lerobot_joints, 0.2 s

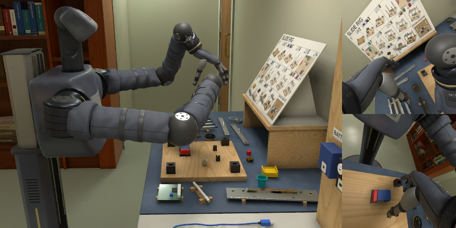R joints 82 7 -75 79 116 -94 -75, 424 69 907, 0 0 -100, -87 50 0, 70, tips 15 -11 123, 15 106 124, 6 43 75, -10 40 66, -21 39 57. L joints 84 34 -44 108 60 -115 53, 532 164 1080, 0 0 -100, -100 0 0, 96, tips 15 12 123, 21 -106 124, 4 -106 125, -13 -107 122, -28 -104 102. Torso joints 579. Base. Camera 362 -1112 1362, 1 95 -30, 100 -2 -2
{"right_j1.pos": 82.4, "right_j2.pos": 7.4, "right_j3.pos": -75.0, "right_j4.pos": 79.4, "right_j5.pos": 116.0, "right_j6.pos": -93.8, "right_j7.pos": -74.9, "right_grip.pos": 73, "right_thumb_x.pos": 15.4, "right_thumb_y.pos": -10.7, "right_thumb_z.pos": 123.4, "right_index_x.pos": 15.5, "right_index_y.pos": 105.6, "right_index_z.pos": 123.7, "right_middle_x.pos": 6.1, "right_middle_y.pos": 43.1, "right_middle_z.pos": 75.2, "right_ring_x.pos": -9.8, "right_ring_y.pos": 40.3, "right_ring_z.pos": 65.6, "right_little_x.pos": -21.5, "right_little_y.pos": 39.3, "right_little_z.pos": 57.4, "left_j1.pos": 84.4, "left_j2.pos": 33.6, "left_j3.pos": -44.4, "left_j4.pos": 107.7, "left_j5.pos": 59.7, "left_j6.pos": -115.1, "left_j7.pos": 53.0, "left_grip.pos": 100, "left_thumb_x.pos": 15.0, "left_thumb_y.pos": 12.0, "left_thumb_z.pos": 123.1, "left_index_x.pos": 21.1, "left_index_y.pos": -105.7, "left_index_z.pos": 124.2, "left_middle_x.pos": 4.0, "left_middle_y.pos": -106.2, "left_middle_z.pos": 125.3, "left_ring_x.pos": -12.6, "left_ring_y.pos": -106.9, "left_ring_z.pos": 121.5, "left_little_x.pos": -28.1, "left_little_y.pos": -104.4, "left_little_z.pos": 102.2, "t1.pos": 579.1, "forward.pos": 0.0, "left.pos": 0.0, "turn_left.pos": 0.0}

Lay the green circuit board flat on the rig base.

{"right_j1.pos": 82.3, "right_j2.pos": 8.1, "right_j3.pos": -74.9, "right_j4.pos": 80.1, "right_j5.pos": 116.2, "right_j6.pos": -93.7, "right_j7.pos": -74.2, "right_grip.pos": 75, "right_thumb_x.pos": 15.4, "right_thumb_y.pos": -12.5, "right_thumb_z.pos": 123.4, "right_index_x.pos": 15.1, "right_index_y.pos": 105.7, "right_index_z.pos": 123.7, "right_middle_x.pos": 6.0, "right_middle_y.pos": 43.6, "right_middle_z.pos": 74.3, "right_ring_x.pos": -9.8, "right_ring_y.pos": 40.2, "right_ring_z.pos": 65.5, "right_little_x.pos": -21.5, "right_little_y.pos": 39.3, "right_little_z.pos": 59.3, "left_j1.pos": 84.4, "left_j2.pos": 33.5, "left_j3.pos": -44.4, "left_j4.pos": 107.7, "left_j5.pos": 59.7, "left_j6.pos": -115.1, "left_j7.pos": 53.0, "left_grip.pos": 100, "left_thumb_x.pos": 15.0, "left_thumb_y.pos": 12.0, "left_thumb_z.pos": 123.1, "left_index_x.pos": 21.1, "left_index_y.pos": -105.6, "left_index_z.pos": 124.2, "left_middle_x.pos": 4.0, "left_middle_y.pos": -106.2, "left_middle_z.pos": 125.3, "left_ring_x.pos": -12.6, "left_ring_y.pos": -106.9, "left_ring_z.pos": 121.5, "left_little_x.pos": -28.1, "left_little_y.pos": -104.4, "left_little_z.pos": 102.2, "t1.pos": 579.1, "forward.pos": 0.0, "left.pos": 0.0, "turn_left.pos": 0.0}
